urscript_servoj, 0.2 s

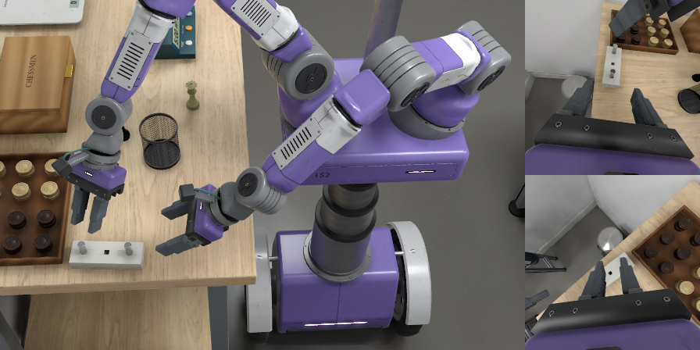R joints 67 9 5 117 39 12 109, 292 -582 136, 46 -28 -85, -53 -85 0, 28. L joints -53 71 1 78 64 22 79, 307 -434 113, -8 -76 -65, -99 11 -1, 70. Torso joints 291. Camera 1017 -335 1251, -59 6 -81, 6 100 3
servoj([1.1665, 0.1484, 0.0867, 2.0401, 0.6815, 0.2136, 1.9093]) # right
rq_move(179) # right
servoj([-0.9285, 1.2317, 0.0255, 1.3580, 1.1246, 0.3772, 1.3757]) # left
rq_move(65) # left
set_torso([0.291])

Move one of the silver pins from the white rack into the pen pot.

servoj([1.1201, 0.2346, 0.0144, 2.0076, 0.6305, 0.1814, 1.9762]) # right
servoj([-1.0223, 1.3511, -0.0602, 1.1922, 1.0945, 0.4060, 1.5329]) # left
